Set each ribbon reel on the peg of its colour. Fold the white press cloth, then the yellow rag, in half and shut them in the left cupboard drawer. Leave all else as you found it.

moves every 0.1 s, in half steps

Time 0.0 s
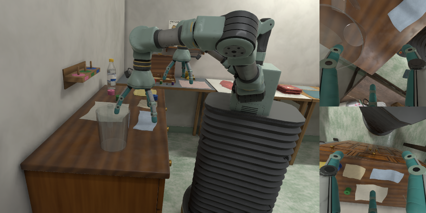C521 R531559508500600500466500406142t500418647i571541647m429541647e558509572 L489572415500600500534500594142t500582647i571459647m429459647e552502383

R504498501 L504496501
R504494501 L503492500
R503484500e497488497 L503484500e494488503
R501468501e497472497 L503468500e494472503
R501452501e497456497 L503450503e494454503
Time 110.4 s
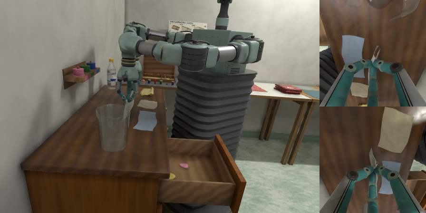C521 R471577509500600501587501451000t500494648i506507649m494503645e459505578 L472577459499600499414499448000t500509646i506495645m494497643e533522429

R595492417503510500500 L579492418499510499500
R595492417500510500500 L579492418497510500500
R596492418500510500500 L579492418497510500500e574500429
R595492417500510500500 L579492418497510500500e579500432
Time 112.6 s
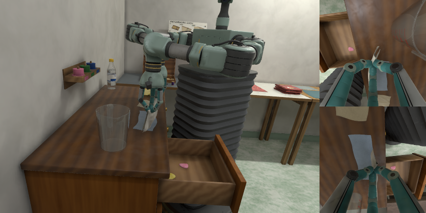C521 R502576480501600503581502442000t500494648i506507649m494503645e467507538 L498576431500600497409499458000t500509646i506495645m494497643e562520404

B480522527
L510496499500500503500 B470533540
B465538547
L517494494 B465538547
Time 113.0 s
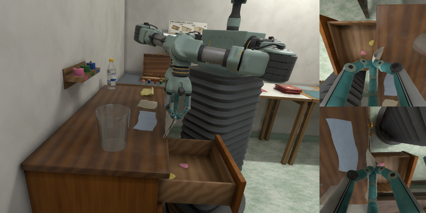C521 R527576466500600504587502451000t500494648i506507649m494503645e482507523 L528576417499600497414498449000t500509646i506495645m494497643e590520398

B471532539
B481520525
hold
hold
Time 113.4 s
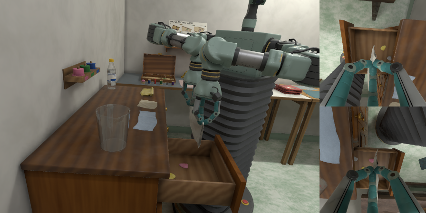C521 R540576460499600504590502456000t500494648i506507649m494503645e495507513 L544575411499600497417498444000t500509646i506495645m494497643e611520396

hold
hold
hold
hold
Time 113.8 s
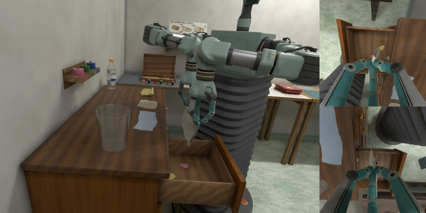C521 R539576460500600503590502456000t500494648i506507649m494503645e495507512 L543576411500600497417498444000t500509646i506495645m494497644e611520396

hold
hold
hold
hold
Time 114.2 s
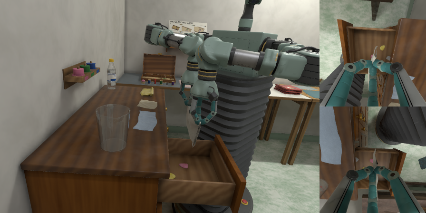C521 R539576460500600504590502456000t500494648i506507649m494503645e495507512 L543576411500600497417498444000t500509646i506495645m494497643e611520396

hold
hold
hold
hold
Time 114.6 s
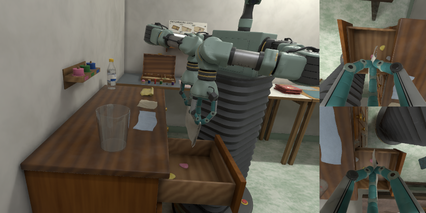C521 R539576460500600504590502456000t500494648i506507649m494503645e495507512 L543576411500600497417498444000t500509646i506495645m494497644e611520396

hold
hold
hold
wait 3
R500498503
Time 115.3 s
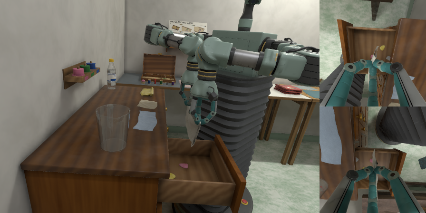C521 R539576460500600504590502456000t500494648i506507649m494503645e495507512 L543576411500600497417498444000t500509646i506495645m494497643e611520396

hold
hold
hold
hold
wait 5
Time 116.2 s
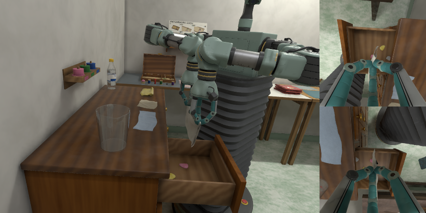C521 R539576460500600504590502456000t500494648i506507649m494503645e495507512 L543576411500600497417498444000t500509646i506495645m494497643e611520396

hold
hold
hold
hold
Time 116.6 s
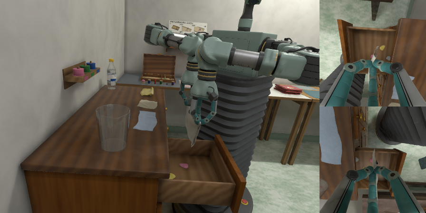C521 R539576460500600504590502456000t500494648i506507649m494503645e495507512 L543576411500600497417498444000t500509646i506495645m494497643e611520396

hold
hold
hold
hold
hold
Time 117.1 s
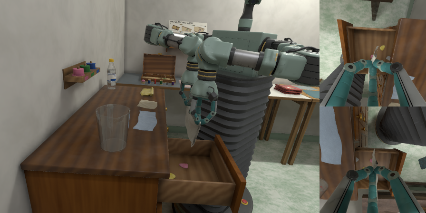C521 R539576460500600504590502456000t500494648i506507649m494503645e495507512 L543576411500600497417498444000t500509646i506495645m494497644e611520396

hold
hold
hold
hold
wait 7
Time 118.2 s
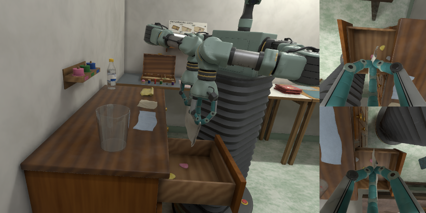C521 R539576460500600504590502456000t500494648i506507649m494503645e495507512 L543576411500600497417498444000t500509646i506495645m494497643e611520396

hold
hold
hold
hold
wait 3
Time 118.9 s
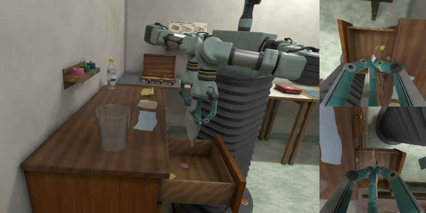C521 R539576460500600504590502456000t500494648i506507649m494503645e495507512 L543576411500600497417498444000t500509646i506495645m494497643e611520396

hold
hold
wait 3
R504498501 L503498500
R518504493500502500500 L514504492500502500500
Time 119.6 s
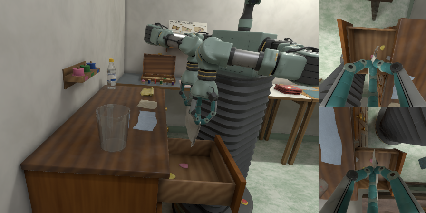C521 R539576460500600504590502456000t500494648i506507649m494503645e495507512 L543576411500600497417498444000t500509646i506495645m494497643e611520396

R538512479500504500500 L531512480500504500500
R567522462500506500500 L554522463499506499500
R585532449501508501500 L569534451499508499500
R582554452501508499500 L567556453497508497500
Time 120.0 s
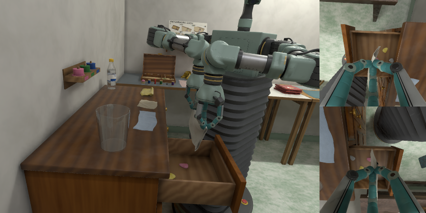C521 R547579455500600504589502454000t500494648i506507649m494503645e500510504 L549579407500600496416498446000t500509646i506495645m494497643e618521393

R564576462503506497500 L554578463497508497500
R537596480 L530596482496504496500
R514608494503502494500 L511608494494502494500
R501614501503500494500 L501614501496500493500e484572513
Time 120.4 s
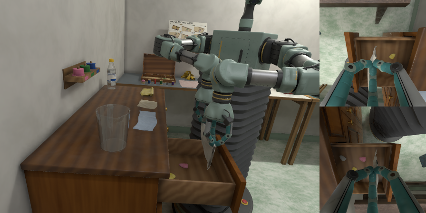C521 R556593450501600506587502451000t500494648i506507649m494503645e507521497 L556593401502600495414499449000t500509646i506495645m494497643e624528393

R499616504501500493500 L500616503496500493500
R500618503503500494500 L500616503497500494500
R497612503503500494500 L497612503496500496500
R482596501503500503500 L482596501496500504500
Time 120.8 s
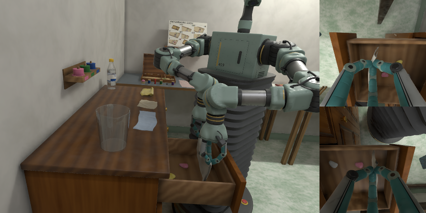C521 R555612450505600508587499451000t500494648i506507649m494503645e509535498 L556612401506600493414502449000t500509646i506495645m494497644e621540395

R463578503503500511500 L463576503493500513500
R443556503501498521500 L445554501493500521500
R435542503503498525500 L434540504493502527500
R431534501503498528500 L431536501494502528500
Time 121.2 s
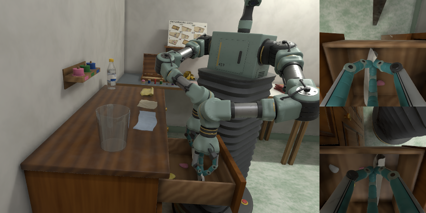C521 R549623450499600510587506452000t500494648i506507649m494503645e511540498 L550622401499600491414495449000t500509646i506495645m494497643e618548399

R431534501504498530500 L429536503496502530500
R431538501503500528500 L432538500496502530500
R432544503503500528500 L434542501496502530500
R435548503501500527500 L438546503496500527500
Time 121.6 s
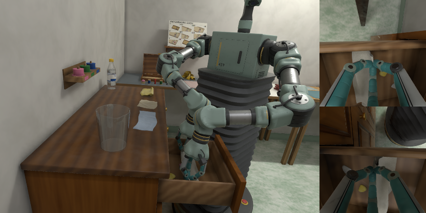C521 R538629450483598512586520452000t500494648i506508649m494503645e513540496 L538629401484598489416480450000t500509646i506495645m494497643e616555402

R439548501503498525500 L438548503496500527500
R445546501501498524500 L446546503496500524500
R453540501503498520500 L453542501496502521500
R469528503 L470528501
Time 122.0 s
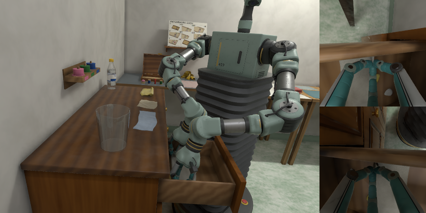C521 R527638450469594513582534454000t500494648i506508649m494503645e516544495 L527638401469594486420466451000t500509645i506495645m494497643e614563407

hold
R496504504500500503500
hold
hold
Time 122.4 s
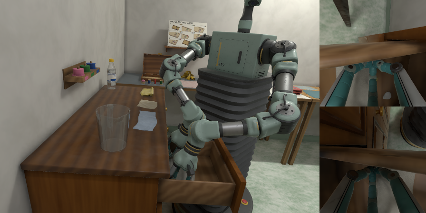C521 R524640450466593513581536454000t500494648i506508649m494503645e517546494 L525640401466593486420464452000t500509645i506495645m494497643e613565409

hold
R500496503
Rt500508495i489490492m505498497 L500496503t500496498i496504497m502501499
Rt500498498i500495496m497503500 L499494501t500504500i503500500m496497501
R497494503t500489499i511502498m489508502 Lt500512501i512495502m488492503
R497494503t500483500i515505499m486509503 L497492503t500515501i514494502m486491503
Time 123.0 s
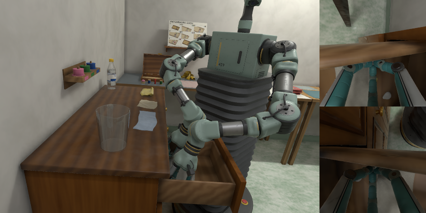C521 R524640450466593513581536454001t500492646i507507647m492503644e517546494 L525640401466593486420464452003t500511645i508495645m492496644e613564409

R500482503t500485500i514507500m488507502 L501482504
R508464503t500492500i507504500 L510464504
R520442503t500498500m498501500 L520442503t500501500
R533422501 L533422501i501499500
